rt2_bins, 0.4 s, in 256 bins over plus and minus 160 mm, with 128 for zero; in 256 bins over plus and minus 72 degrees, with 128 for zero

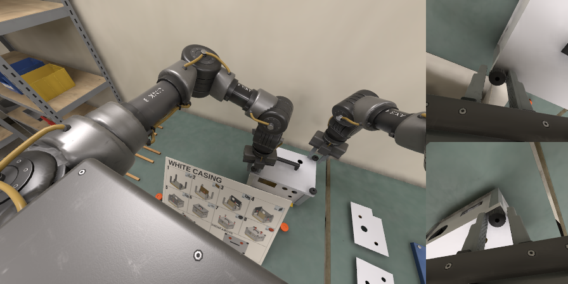R 657 -157 155, 0 0 -100, -20 -98 0, 32. L 480 52 155, 0 0 -100, 34 -94 0, 32. Base. Camera 116 38 732, 54 31 -78, 49 -87 0

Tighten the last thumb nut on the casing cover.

0 128 128 128 128 128 219 181 128 128 128 128 128 219 181 128 128 128
